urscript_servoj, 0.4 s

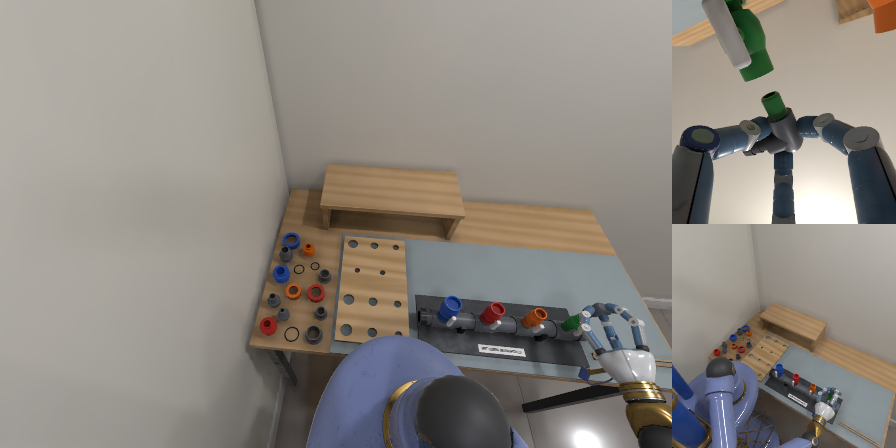R joints 140 100 67 105 12 35 -162, 325 -422 193, 100 0 -1, 1 63 78, 24, tips 0 -21 146, 18 10 146, -17 9 145. Torso joints 584. Base. Camera 15 158 842, 61 6 -79, 10 -100 0
servoj([2.4405, 1.7494, 1.1739, 1.8264, 0.2042, 0.6058, -2.8312])
rq_move(211)
set_thumb([0.000, -0.021, 0.146])
set_index([0.018, 0.010, 0.146])
set_middle([-0.017, 0.009, 0.145])
set_torso([0.584])
set_base([0.000, 0.000, 0.0000])

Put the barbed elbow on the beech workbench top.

servoj([2.4372, 1.4396, 1.2415, 2.1053, 0.1012, 0.3310, -2.6073])
rq_move(238)
set_thumb([0.000, 0.000, 0.134])
set_index([-0.007, -0.007, 0.128])
set_middle([0.006, -0.001, 0.131])
set_torso([0.583])
